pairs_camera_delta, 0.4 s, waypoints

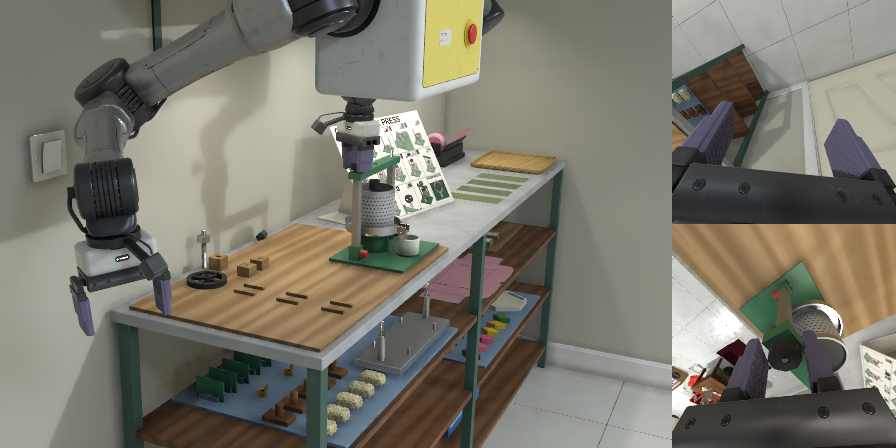R 49 -136 1976, -1 96 28, -62 -22 75, 38. L -281 118 1156, 5 94 34, -86 21 -46, 94. Base. Camera 668, 2 -96 -28

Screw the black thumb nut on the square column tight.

R: position x=+0 y=+0 z=+0 rotation rx=+0.8 ry=-49.3 rz=-14.0 | L: position x=+0 y=+0 z=+0 rotation rx=+0.0 ry=-0.7 rz=-0.1 | base forward=+0 left=+0 turn_left=+0.0
